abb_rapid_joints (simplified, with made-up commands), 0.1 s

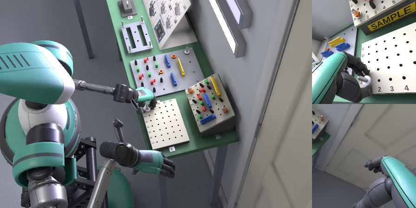R joints 102 84 -71 144 -99 87 -120, 350 -225 341, 0 0 -100, 100 0 0, 96, tips 15 -12 123, 21 106 124, 4 106 125, -13 107 122, -28 104 102. L joints -10 27 -20 129 -11 -87 59, 370 211 24, 1 -1 -100, -87 -49 0, 22, tips 15 -28 124, 24 -66 125, 6 -64 125, -10 -40 66, -21 -39 60. Torso joints 330. Base. Camera 336 -831 1652, 4 55 -84, 99 -14 -4
T_ROB_R: MoveAbsJ [101.6,83.5,-70.8,143.8,-99.0,87.3,-120.1], v10, fine, tool0;
T_ROB_R: g_MoveTo 96.0;
T_ROB_R: Set_thumb [14.9,-12.0,123.1];
T_ROB_R: Set_index [21.1,105.7,124.2];
T_ROB_R: Set_middle [3.9,106.2,125.3];
T_ROB_R: Set_ring [-12.5,106.7,121.6];
T_ROB_R: Set_little [-28.2,104.4,102.2];
T_ROB_L: MoveAbsJ [-9.6,26.8,-20.4,129.3,-11.5,-86.8,58.7], v10, fine, tool0;
T_ROB_L: g_MoveTo 22.2;
T_ROB_L: Set_thumb [14.7,-27.7,124.3];
T_ROB_L: Set_index [23.7,-65.8,125.2];
T_ROB_L: Set_middle [6.0,-64.0,125.5];
T_ROB_L: Set_ring [-9.6,-40.1,66.3];
T_ROB_L: Set_little [-21.4,-38.9,59.5];
Set_torso [330.0];
Set_base [0.0,0.0,0.0];

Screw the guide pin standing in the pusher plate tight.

T_ROB_R: MoveAbsJ [101.5,83.5,-70.9,143.7,-99.0,87.3,-120.1], v10, fine, tool0;
T_ROB_R: Set_thumb [14.9,-11.9,123.1];
T_ROB_L: MoveAbsJ [-4.4,14.8,-23.4,123.0,-27.2,-101.4,71.5], v500, fine, tool0;
T_ROB_L: g_MoveTo 15.6;
T_ROB_L: Set_thumb [14.8,-30.1,124.2];
T_ROB_L: Set_index [23.7,-61.8,125.1];
T_ROB_L: Set_middle [6.0,-59.0,125.5];
T_ROB_L: Set_ring [-9.6,-40.0,65.8];
T_ROB_L: Set_little [-21.2,-39.0,59.5];
Set_base [-0.1,0.1,0.0];
